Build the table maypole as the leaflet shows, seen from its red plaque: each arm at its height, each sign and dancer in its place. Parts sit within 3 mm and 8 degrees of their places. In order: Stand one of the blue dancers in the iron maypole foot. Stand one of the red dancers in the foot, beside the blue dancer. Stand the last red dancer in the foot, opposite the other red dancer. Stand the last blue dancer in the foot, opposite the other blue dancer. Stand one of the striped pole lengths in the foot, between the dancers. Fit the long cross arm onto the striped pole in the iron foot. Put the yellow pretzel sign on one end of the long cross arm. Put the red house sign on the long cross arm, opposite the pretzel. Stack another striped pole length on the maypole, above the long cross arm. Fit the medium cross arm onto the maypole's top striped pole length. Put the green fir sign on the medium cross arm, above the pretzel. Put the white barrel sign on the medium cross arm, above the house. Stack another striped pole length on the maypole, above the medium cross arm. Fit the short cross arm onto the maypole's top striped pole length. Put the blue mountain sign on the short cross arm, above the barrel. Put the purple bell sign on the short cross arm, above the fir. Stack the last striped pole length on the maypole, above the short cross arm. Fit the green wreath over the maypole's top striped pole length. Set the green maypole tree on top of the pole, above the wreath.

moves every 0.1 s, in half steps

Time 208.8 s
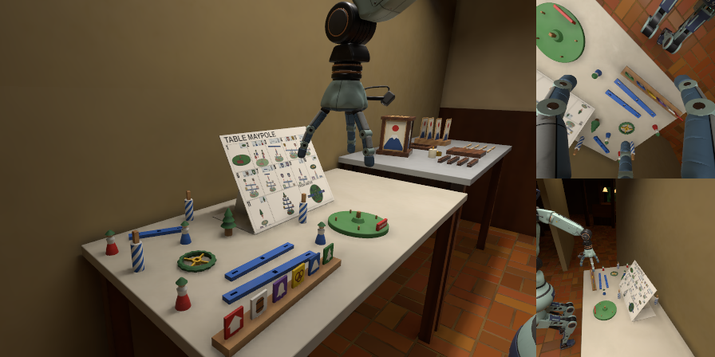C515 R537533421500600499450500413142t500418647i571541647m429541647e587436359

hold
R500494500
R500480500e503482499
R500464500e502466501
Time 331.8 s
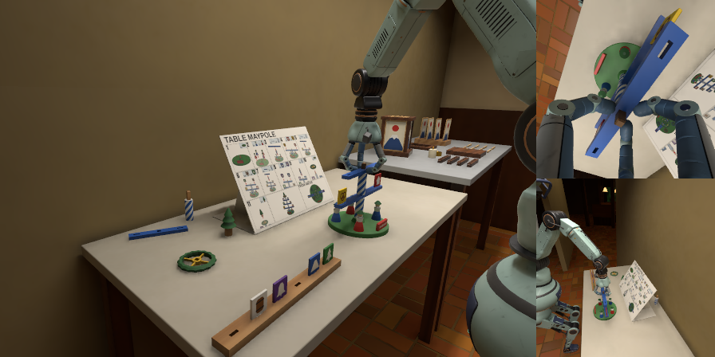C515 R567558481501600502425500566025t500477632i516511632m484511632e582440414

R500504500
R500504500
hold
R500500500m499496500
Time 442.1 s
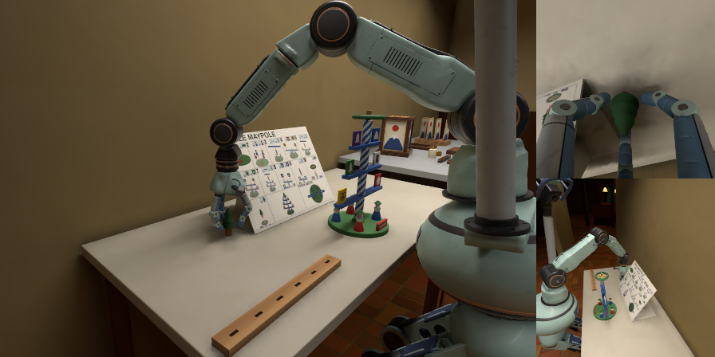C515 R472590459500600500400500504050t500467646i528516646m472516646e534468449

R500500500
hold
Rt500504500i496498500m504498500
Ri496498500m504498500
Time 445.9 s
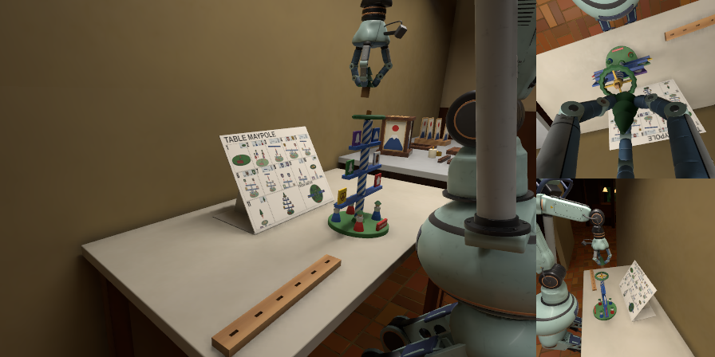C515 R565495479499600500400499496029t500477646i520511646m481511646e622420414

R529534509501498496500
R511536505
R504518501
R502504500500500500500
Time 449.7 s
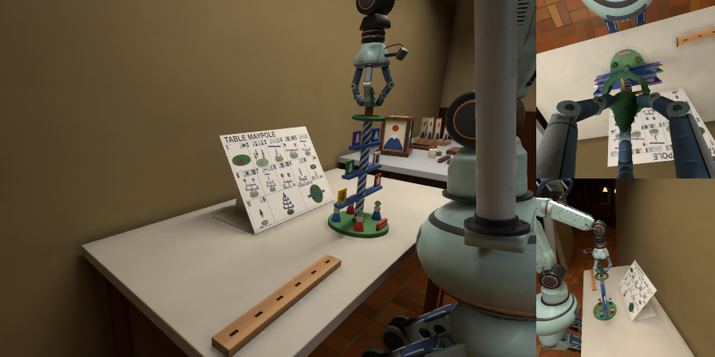C515 R568507480504600499400504491040t500470646i524514646m476513646e618419417

Rt500495500i506504500
hold
R500490500m499501501
R500466500t500500501
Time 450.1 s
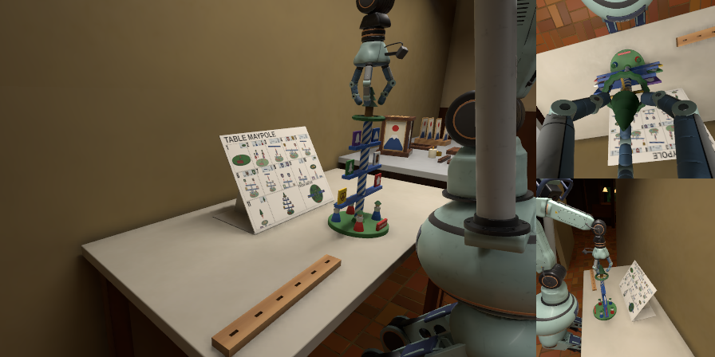C515 R568506480504600499400504491050t500467646i529516646m471517646e619419416

R497444495500506500500
R492432482500518500500
R484438467502532500500
R476462455501546502500
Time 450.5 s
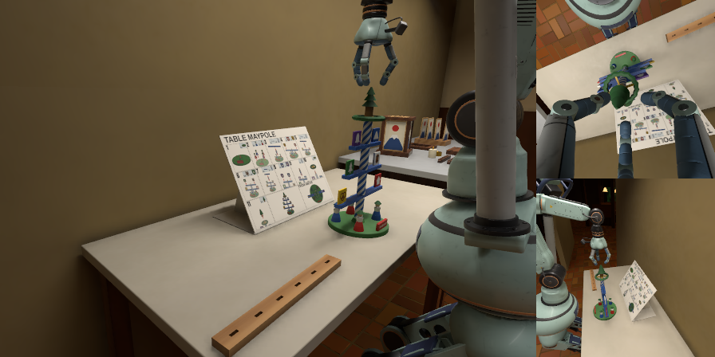C515 R565492475503600500400503509050t500467647i529517646m471517647e623420414

R474486448501556502500
R473500446500558502500
R471504443500560502500
R471506443500560502500
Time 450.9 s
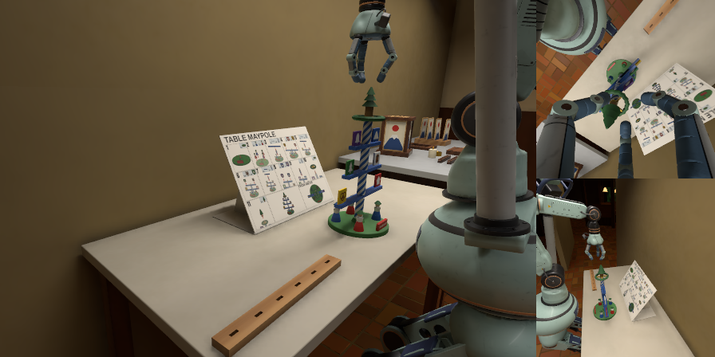C515 R559492463503600500414502551050t500467647i529517646m471517647e631421418

R471508443499558504500
R471508443499558504500
R473508444500558502500
R473508446500556502500
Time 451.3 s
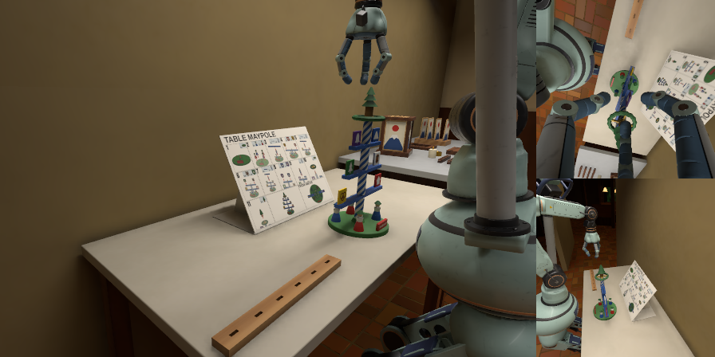C515 R553493451501600501443500582050t500467647i529517646m471517647e635421425

R475508452499550504500
R482506465497538503500
R489504477498524501500
R495502488
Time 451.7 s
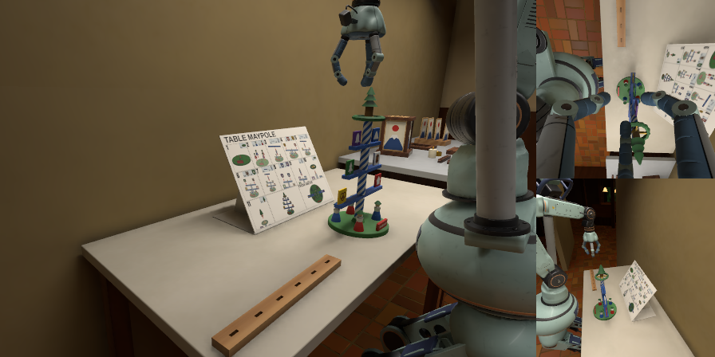C515 R549494444500600500465500594050t500467647i529517646m471517647e635422431

hold
R500500500
hold
R498498510500504500500t500491500i508505501m492505500
R494498533500514500500t500490500
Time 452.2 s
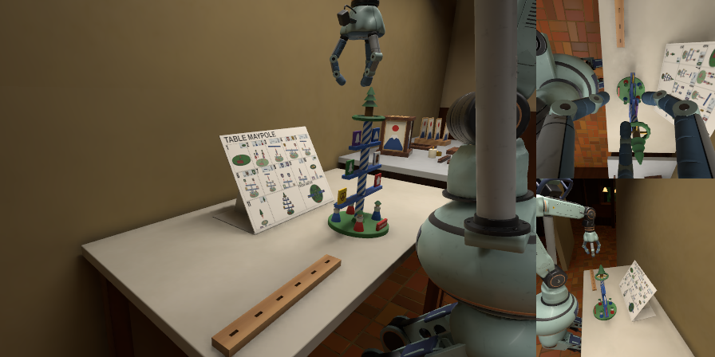C515 R549494446500600500468500595058t500463647i532518647m468518647e634421431

R489496559500524500500
R488494580500532500500i504502500
R492494589502536500500m498501500
R498494588502536500500
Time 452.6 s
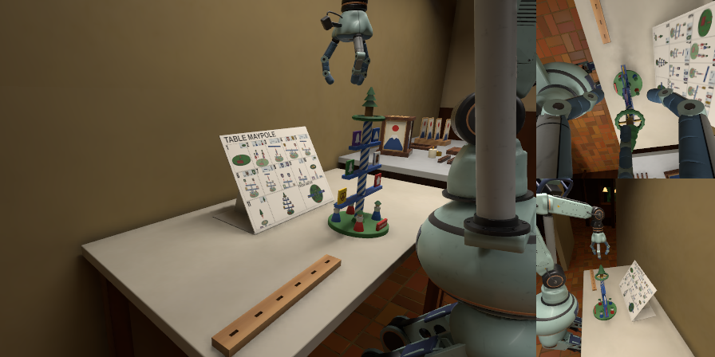C515 R547493463500600499491501600070t500457647i537521647m463521647e626420426

R505494588502538500500
R512496582502538500500
R518502577502538499500
R525508572502540499500
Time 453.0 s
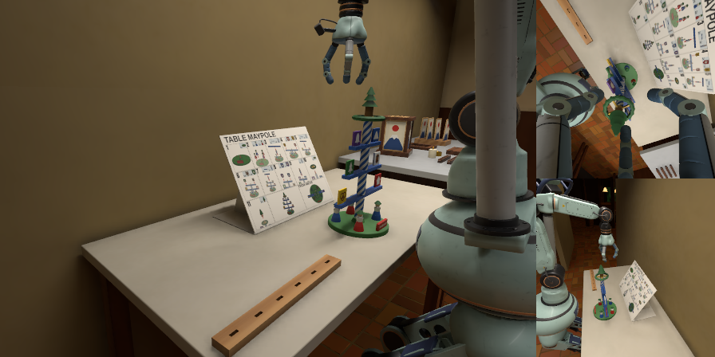C515 R550493480500600499520501598070t500457647i537522647m463522647e617419424

R532518568502540499500
R540528564502538499500
R547536559502538500500
R554542557502538500500
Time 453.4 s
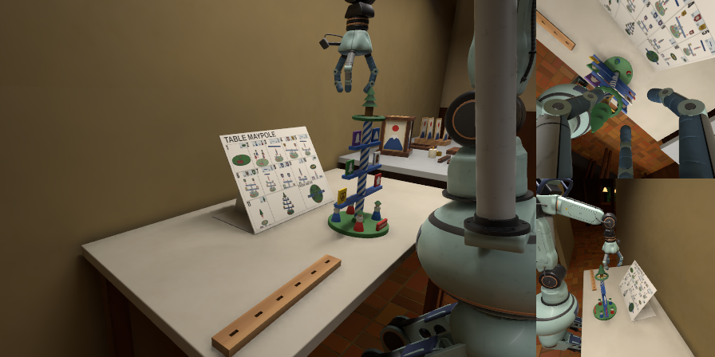C515 R559499493499600499547501588070t500457647i537522647m463522647e611419425

R561544551502538499500
R567548546502538499500
R570556540502536499500
R573568537500534498500
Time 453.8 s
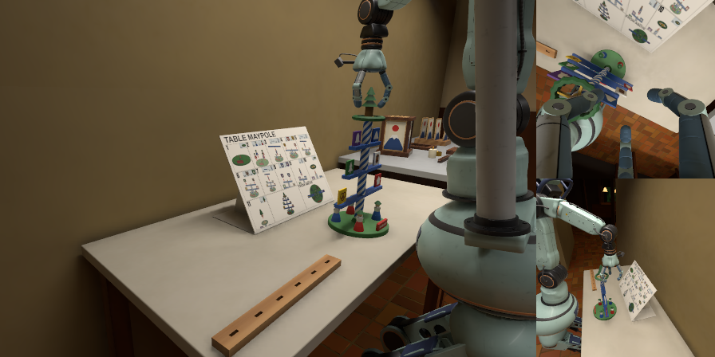C515 R573510503499600500569501572070t500457647i537522647m463522647e606419427

R569578530500530498500
R563590522502526499500
R552596515502520499500
R541602510502516499500
